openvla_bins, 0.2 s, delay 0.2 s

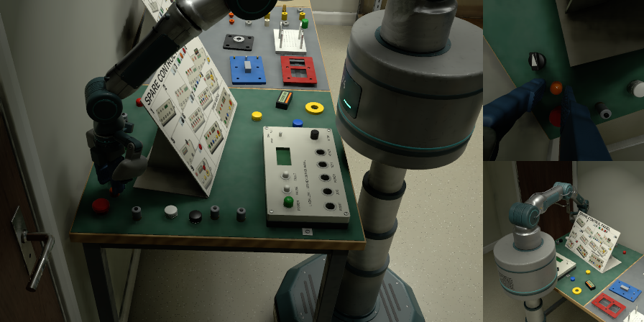R -298 61 1276, -4 76 64, 76 44 -48, 32. Base. Camera 911, 4 -77 -64

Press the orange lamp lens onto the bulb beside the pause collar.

127 130 130 128 128 128 91 128 128 128
